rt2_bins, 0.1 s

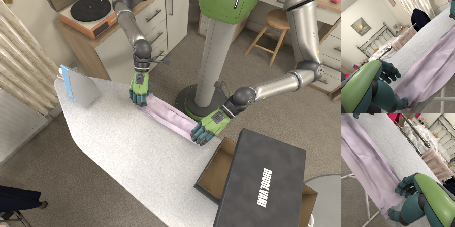R 588 -118 896, 2 0 -100, 95 32 2, 42, tips 15 18 124, 21 75 125, 4 75 125, -13 76 122, -28 78 109. L 627 173 909, 35 -16 -92, -84 38 -38, 50, tips 14 -14 124, 21 -79 125, 4 -79 125, -13 -79 122, -28 -82 109. Camera 900 217 1588, -39 -25 -89, -51 86 -2

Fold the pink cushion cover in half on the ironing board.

0 128 128 128 128 128 128 144 128 128 128 128 128 128 128 128 128 128 128 128 128 128 128 128 128 128 128 128 128 122 128 128 128 128 128 128 128 128 128 128 128 128 128 128 128
